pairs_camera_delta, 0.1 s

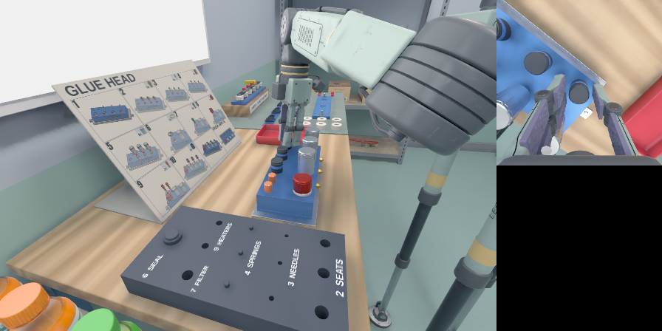R 101 -74 607, -3 89 46, -34 -44 83, 35. Base. Camera 277, -6 -87 -48

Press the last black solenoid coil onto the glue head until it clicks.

position x=+1 y=-19 z=-11 rotation rx=+1.3 ry=+1.8 rz=-3.5 | base forward=+0 left=+0 turn_left=+0.0
